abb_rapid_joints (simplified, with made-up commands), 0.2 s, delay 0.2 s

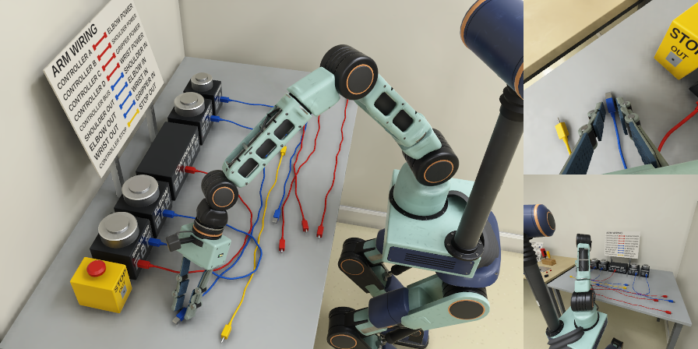R joints -24 36 17 93 11 28 -39, 514 442 29, 19 46 -87, 92 -39 0, 25. Torso joints 205. Base. Camera 188 1059 1055, 17 -71 -68, -97 -24 0
MoveAbsJ [-23.7,35.7,17.4,92.6,10.5,27.6,-39.5], v10, fine, tool0;
g_MoveTo 24.9;
Set_torso [205.4];
Set_base [0.0,0.0,0.0];

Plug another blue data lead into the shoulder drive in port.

MoveAbsJ [-23.0,35.7,18.1,93.4,10.9,26.3,-40.2], v20, fine, tool0;
g_MoveTo 0.0;
